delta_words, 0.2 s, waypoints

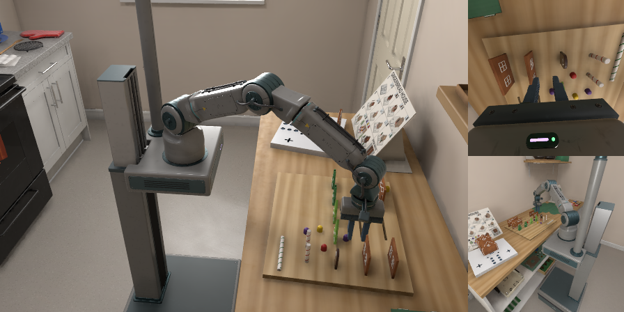R 341 864 899, 0 100 0, -99 0 17, 26. Base. Camera 984, -1 55 84, 100 1 0

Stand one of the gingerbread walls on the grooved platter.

R right 0 tipaway 0 B500500500
